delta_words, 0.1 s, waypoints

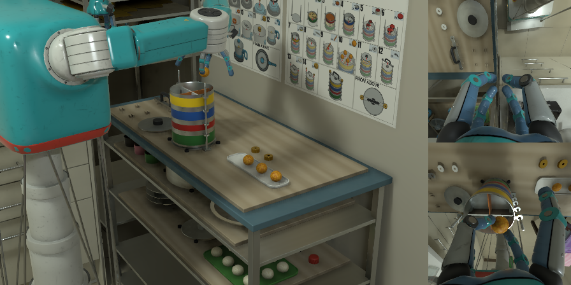R -39 501 1733, -15 99 -3, -22 -7 -97, 24, tips 0 -19 123, 81 0 119, 0 19 123, -81 0 119. L -367 448 1936, 0 100 1, -25 1 -97, 17, tips 0 15 123, 16 0 123, 0 -15 123, -15 0 123. Base. Camera 750, -1 39 92, 100 2 0

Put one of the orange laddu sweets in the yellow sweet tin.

R down 23 away 1 tipaway 0 close 14t500506497i500500500m500492497r499500500 L up 1 near 1 close 1t500499499i500500501m500500500r500500500 B500500500
